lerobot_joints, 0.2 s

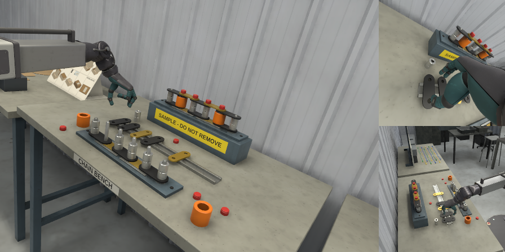R joints -19 93 217 -26 -66 47, 814 197 948, -1 0 -100, 92 -40 -1, 59, tips 15 11 122, 24 84 123, 6 84 123, -8 31 78, -18 32 71. Torso joints 617. Base. Camera 178 -720 1311, 73 59 -35, 68 -71 21
{"j1.pos": -18.9, "j2.pos": 92.7, "j3.pos": 217.3, "j4.pos": -25.9, "j5.pos": -66.5, "j6.pos": 47.1, "grip.pos": 63, "thumb_x.pos": 14.9, "thumb_y.pos": 10.8, "thumb_z.pos": 121.8, "index_x.pos": 23.7, "index_y.pos": 84.2, "index_z.pos": 122.9, "middle_x.pos": 6.4, "middle_y.pos": 84.4, "middle_z.pos": 122.7, "ring_x.pos": -8.4, "ring_y.pos": 31.2, "ring_z.pos": 78.0, "little_x.pos": -18.3, "little_y.pos": 31.9, "little_z.pos": 70.5, "t1.pos": 617.4, "forward.pos": 0.0, "left.pos": 0.0, "turn_left.pos": 0.0}

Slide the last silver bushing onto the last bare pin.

{"j1.pos": -18.5, "j2.pos": 91.6, "j3.pos": 271.5, "j4.pos": -28.4, "j5.pos": -67.0, "j6.pos": 52.4, "grip.pos": 64, "thumb_x.pos": 15.0, "thumb_y.pos": 10.7, "thumb_z.pos": 121.8, "index_x.pos": 23.3, "index_y.pos": 85.0, "index_z.pos": 123.0, "middle_x.pos": 6.4, "middle_y.pos": 85.1, "middle_z.pos": 122.7, "ring_x.pos": -8.3, "ring_y.pos": 30.7, "ring_z.pos": 77.8, "little_x.pos": -18.0, "little_y.pos": 32.5, "little_z.pos": 70.2, "t1.pos": 617.4, "forward.pos": 0.0, "left.pos": 0.2, "turn_left.pos": 0.0}
